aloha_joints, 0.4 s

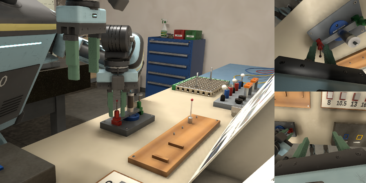R joints 137 34 -81 108 -70 103 -103, 440 -131 212, 0 0 -100, 0 -100 0, 70. L joints 97 18 -61 111 75 -116 20, 436 59 58, 1 0 -100, 89 45 1, 22. Torso joints 376. Camera 696 -588 310, -29 92 -26, 95 31 4
[1.692, 0.322, -1.072, 1.937, 1.316, -2.030, 0.354, 0.20, 2.394, 0.597, -1.414, 1.882, -1.217, 1.795, -1.792, 0.64, 0.376]

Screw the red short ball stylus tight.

[1.693, 0.322, -1.074, 1.936, 1.317, -2.030, 0.474, 0.20, 2.394, 0.597, -1.414, 1.882, -1.217, 1.795, -1.792, 0.64, 0.376]
